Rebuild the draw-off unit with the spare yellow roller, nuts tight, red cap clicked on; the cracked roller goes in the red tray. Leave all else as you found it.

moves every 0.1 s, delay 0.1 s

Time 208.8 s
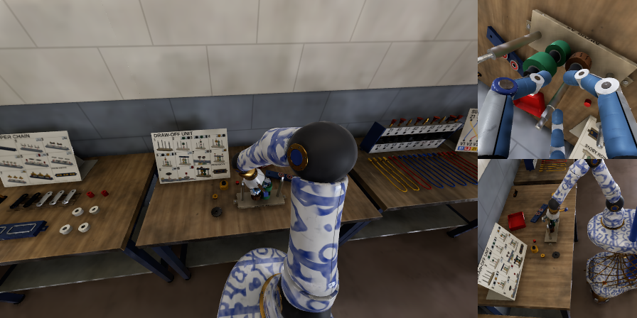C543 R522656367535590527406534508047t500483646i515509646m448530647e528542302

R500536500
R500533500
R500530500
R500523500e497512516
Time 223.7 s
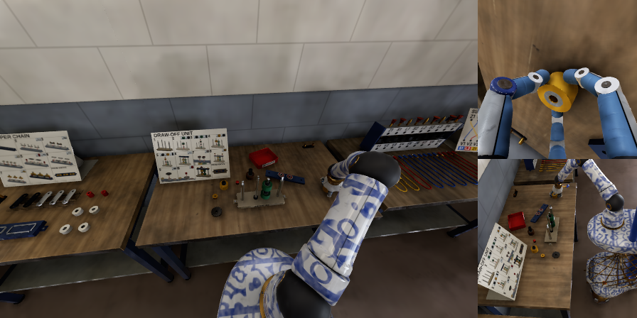C543 R626684386535590528406534508041t500480647i517508647m459523650e579570316

Ri494504499
R500498500t500504498i493505498
R499491500
R496481499
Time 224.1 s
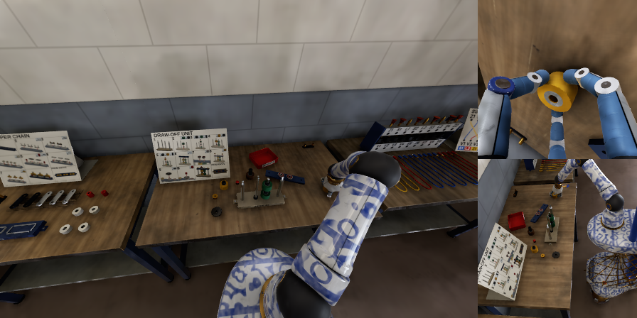C543 R626683386535590528406534508041t500480646i516509647m459523650e579569315

R485470497
R473465496
R463464495499500501500
R457465494
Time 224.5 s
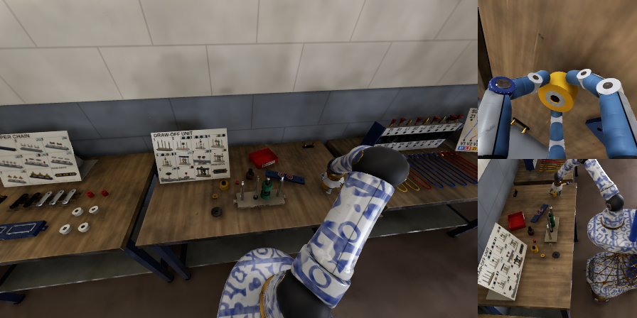C543 R619671385535589528406534508041t500481646i517511647m459522650e572558310

R455466493499500502500
R455467493
R455467493498500501500
R454466493498500501500
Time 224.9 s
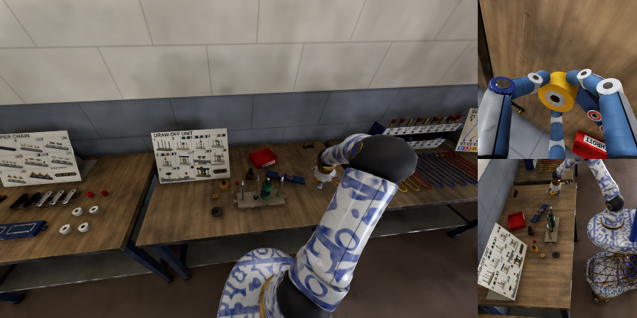C543 R600657382534590528406533508041t500481646i517512647m459522650e560547303

R454467493498500502500
R454467492
R454468492499500502500
R452470493499500502500
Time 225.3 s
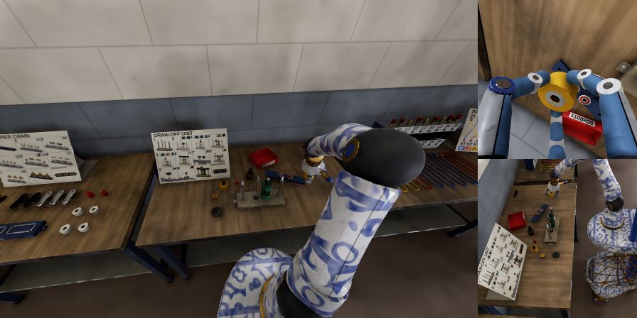C543 R581643378533591526405532507041t500481646i517512647m459522650e549539293

R450475493
R448479493498500501500
R447483492498500502500
R446486491
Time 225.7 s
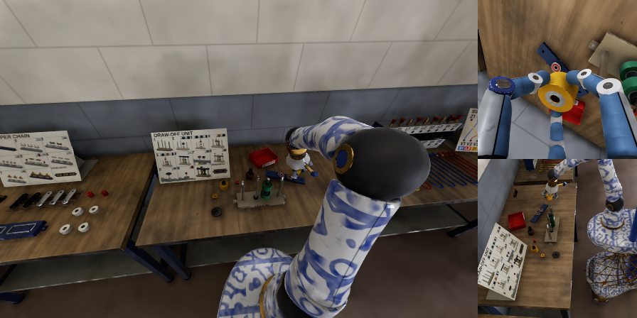C543 R560632375531592525405531507041t500481646i516512647m459522650e541536287

R445490491
R445492492499500501500
R447495492498500502500
R449498492
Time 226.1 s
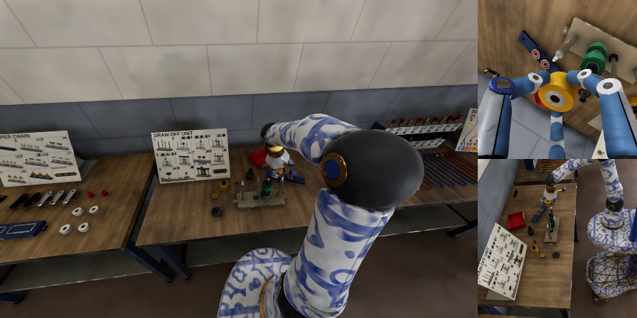C543 R537628371530592524405530506041t500481646i516512647m459522650e535535285

R459503493
R470507496
R483511498
R494513499
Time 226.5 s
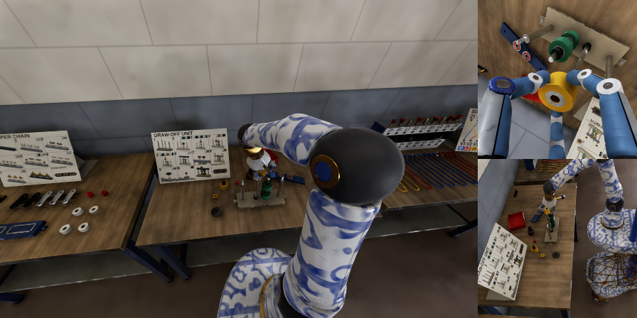C543 R522630369529593523404529506041t500481646i516512647m459522650e533536288

R499509500
hold
hold
hold
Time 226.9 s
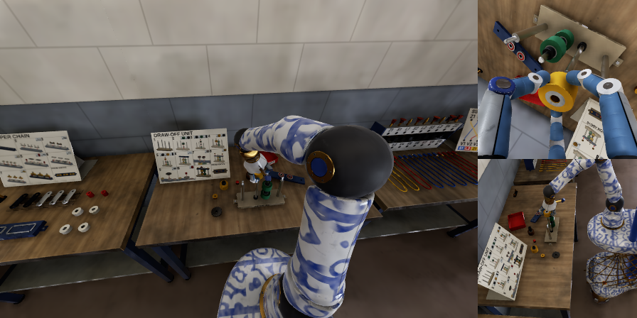C543 R521633369529593523404528506041t500481646i516512647m459522650e533536289

R502500499e504500501
R502501499
R502501500
hold
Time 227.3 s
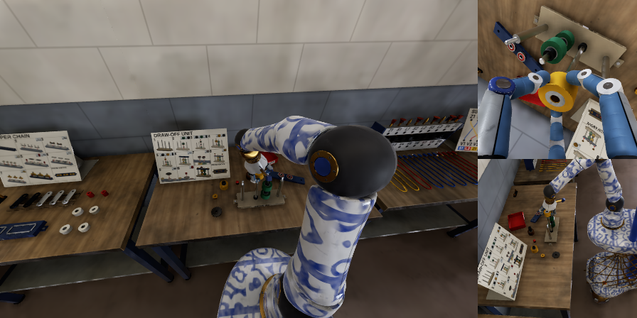C543 R521634368529593523404528506041t500481646i516512647m459522650e534536289

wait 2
R500501500
R500503500
R500505500
R500505500
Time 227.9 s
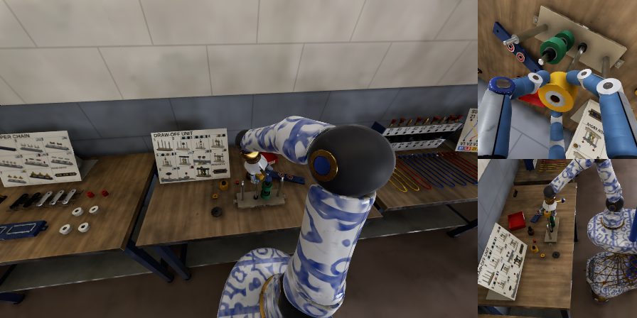C543 R521635368529593523404528506041t500481646i516512647m459522650e535536290

R500505500
R500505500
R500505500
R500505499
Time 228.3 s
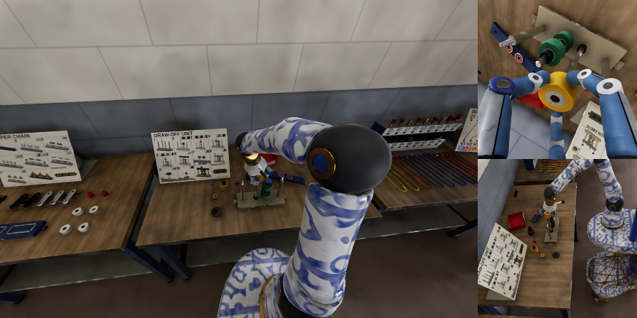C543 R521637369529593523404528506041t500481646i516512647m459522650e535537292

R500505499
R500505500
R500505500
R500505500
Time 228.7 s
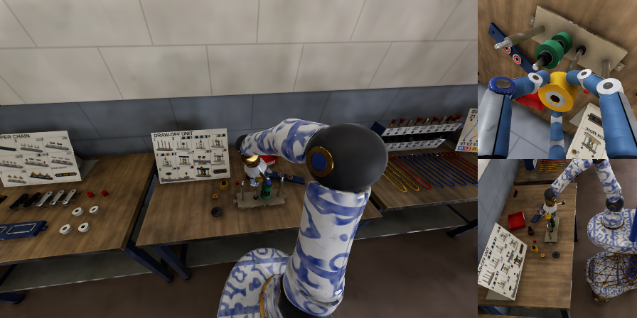C543 R521640368529593523404528506041t500481646i516512647m459522650e535537293

R500505500
R500505500
R500504500
R500505500
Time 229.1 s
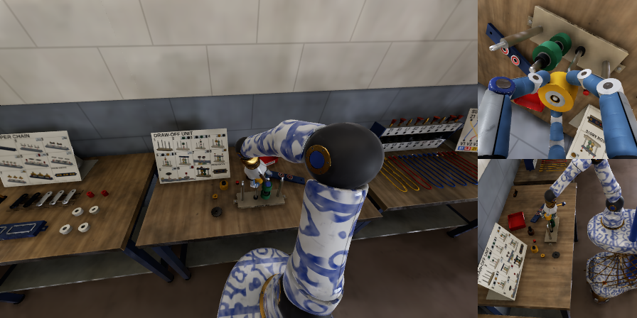C543 R521642368529593523404528506041t500481646i516512647m459522650e535538294

R500505500
R500505500
R500504500
hold
